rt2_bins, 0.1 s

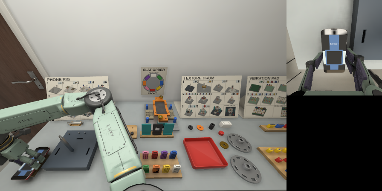R 425 508 56, 0 0 -100, 0 -100 0, 66. Base. Head 0 36. Camera 244 0 557, 81 0 -59, 0 -100 0

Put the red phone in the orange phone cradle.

0 128 128 148 128 128 128 124 128 128 128 128 128
